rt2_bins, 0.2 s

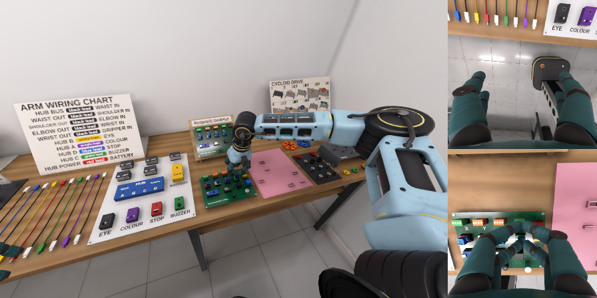R 503 -224 860, 17 -1 -99, -8 -100 -1, 0, tips 19 -7 130, 19 6 130, -19 7 130, -19 -6 130. L 334 359 991, 0 0 -100, 0 -100 0, 112, tips 19 66 131, 19 -66 131, -19 -66 131, -19 66 131. Base. Camera 134 -30 1303, 72 -27 -63, -35 -94 0

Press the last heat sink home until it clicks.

0 128 128 129 128 128 128 255 128 128 128 128 128 128 128 128 128 128 128 128 127 128 128 128 128 128 0 128 128 128 128 128 128 128 128 128 128 128 128 128 128 128
